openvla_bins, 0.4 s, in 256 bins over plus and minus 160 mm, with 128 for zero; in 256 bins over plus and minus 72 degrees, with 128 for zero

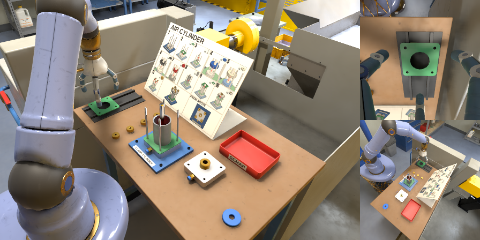R -303 -104 1005, -3 77 64, -18 -63 75, 119, tips 0 -68 147, 59 34 147, -58 33 147. Base. Camera 646, 3 -77 -64

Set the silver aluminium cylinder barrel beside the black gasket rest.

130 125 124 128 128 128 203 128 132 128 125 126 128 131 126 128 128 128 128
